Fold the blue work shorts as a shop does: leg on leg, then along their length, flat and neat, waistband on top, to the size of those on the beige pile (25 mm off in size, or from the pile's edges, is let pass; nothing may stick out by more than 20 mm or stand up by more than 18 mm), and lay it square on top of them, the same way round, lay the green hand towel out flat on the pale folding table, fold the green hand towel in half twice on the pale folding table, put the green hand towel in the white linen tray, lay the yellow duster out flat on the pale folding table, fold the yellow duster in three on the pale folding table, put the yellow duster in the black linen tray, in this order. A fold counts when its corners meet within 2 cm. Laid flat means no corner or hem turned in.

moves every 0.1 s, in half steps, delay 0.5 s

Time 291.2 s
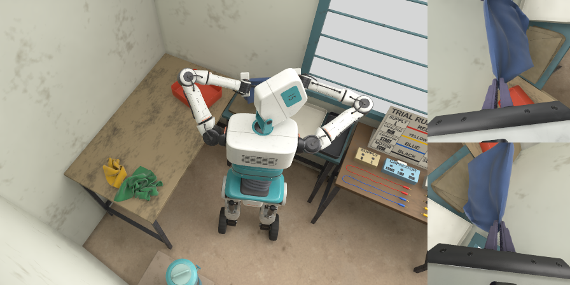C559 R591863578481566573496425567007e669820490 L534863574508566574504574433007e457794519

hold
hold
hold
hold
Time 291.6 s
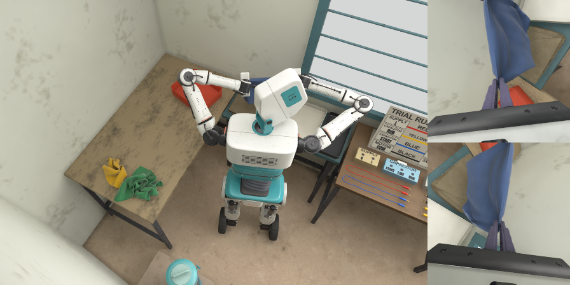C559 R591863578481566573496425567007e669820490 L534863574508566574504574433007e457794519

hold
hold
hold
hold
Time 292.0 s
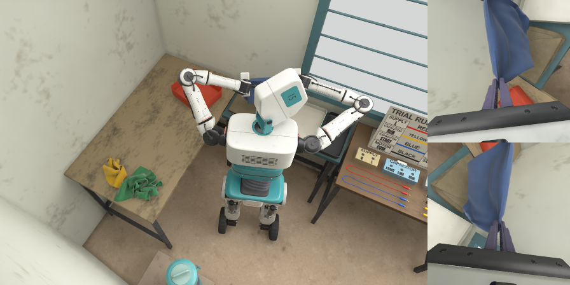C559 R591863578481566573496425567007e669820490 L534863574508566574504574433007e457794519

hold
hold
hold
hold
